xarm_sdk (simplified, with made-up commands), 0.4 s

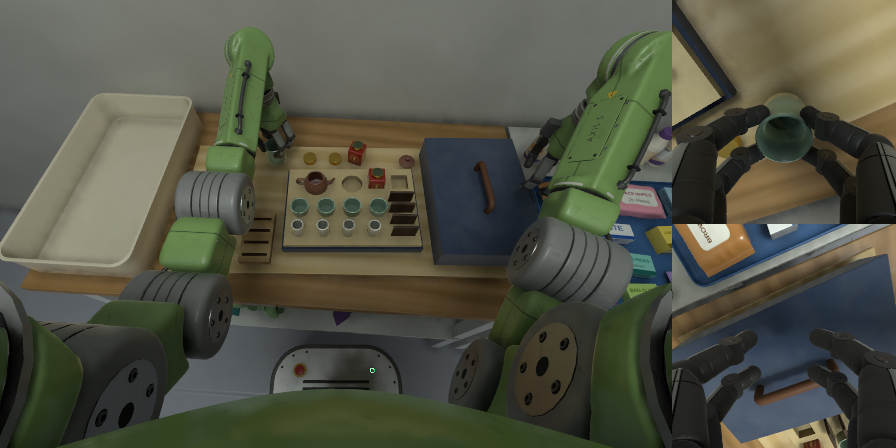R 487 -421 162, 0 0 -100, -92 40 0, 44, tips 18 -30 147, 18 30 147, -18 30 147, -18 -30 147. L 649 162 72, -1 -1 -100, 51 86 -1, 25, tips 18 21 146, 18 -20 146, -18 -20 146, -18 20 145. Base. Head 0 62. Camera 99 -1 682, 47 0 -88, 0 -100 0
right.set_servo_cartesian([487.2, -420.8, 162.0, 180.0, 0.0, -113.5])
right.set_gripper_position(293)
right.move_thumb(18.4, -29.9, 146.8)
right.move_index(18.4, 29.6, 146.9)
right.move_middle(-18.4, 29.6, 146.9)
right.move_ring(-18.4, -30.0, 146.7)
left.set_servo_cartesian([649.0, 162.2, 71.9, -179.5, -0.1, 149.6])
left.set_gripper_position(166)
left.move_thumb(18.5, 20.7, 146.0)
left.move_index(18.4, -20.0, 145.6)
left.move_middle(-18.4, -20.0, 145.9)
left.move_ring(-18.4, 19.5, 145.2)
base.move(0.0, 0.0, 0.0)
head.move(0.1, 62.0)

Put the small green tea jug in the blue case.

right.set_servo_cartesian([486.8, -420.9, 162.2, 180.0, 0.0, -113.5])
right.set_gripper_position(296)
right.move_thumb(18.4, -29.8, 147.0)
right.move_index(18.4, 30.1, 146.5)
right.move_middle(-18.4, 30.1, 146.5)
right.move_ring(-18.4, -29.5, 147.0)
left.set_servo_cartesian([641.2, 146.7, 136.7, -179.6, 0.0, 148.6])
left.set_gripper_position(65)
left.move_thumb(18.4, 17.0, 145.3)
left.move_index(18.4, -17.1, 144.6)
left.move_middle(-18.4, -16.1, 144.9)
left.move_ring(-18.4, 15.8, 144.7)
base.move(0.1, 0.0, 0.0)
